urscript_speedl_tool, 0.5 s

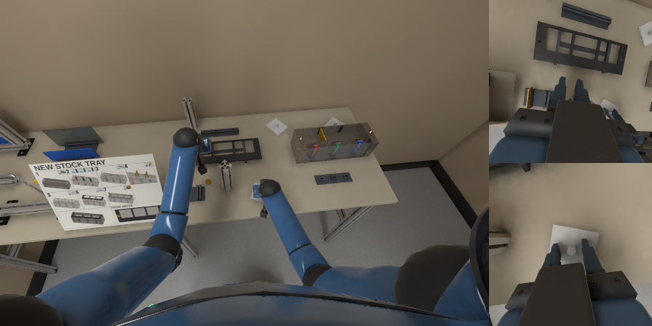R 79 884 439, -3 90 43, 100 0 7, 42. L -161 715 528, 5 89 46, 99 -10 9, 20. Base. Camera 908, 0 83 55, 100 0 0

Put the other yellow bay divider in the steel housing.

speedl(in_tool([0.000, 0.000, 0.000, 0.00, 0.00, 0.00]), a=5) # right
rq_move(254) # right
speedl(in_tool([0.000, 0.000, 0.000, 0.00, 0.00, 0.00]), a=5) # left
rq_move(201) # left
set_base([0.000, 0.000, 0.000])
